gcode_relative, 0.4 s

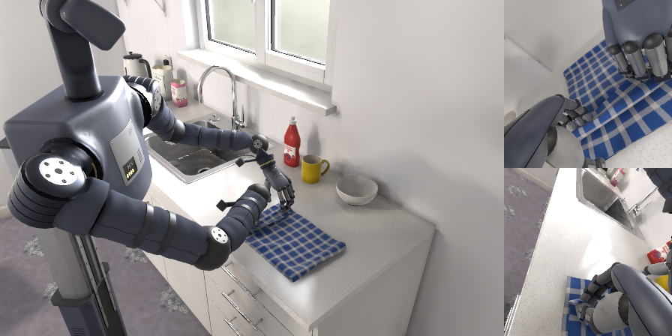R 347 248 946, 0 0 -100, -34 94 0, 0, tips 16 42 122, 21 57 124, 5 58 124, -12 54 122, -27 56 109. L 438 385 947, 3 -2 -100, -71 70 -4, 59, tips 15 -9 124, 21 -84 125, 4 -84 125, -13 -84 122, -28 -86 109. Camera 498 -744 1789, -11 85 -52, 99 11 -3

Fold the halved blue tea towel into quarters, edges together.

T1 G91 G1 X0.0 Y0.0 Z0.0 A0.0 B0.0 C0.0 S0.5
T2 G91 G1 X-11.0 Y12.3 Z2.1 A0.0 B0.0 C0.0 S59.2
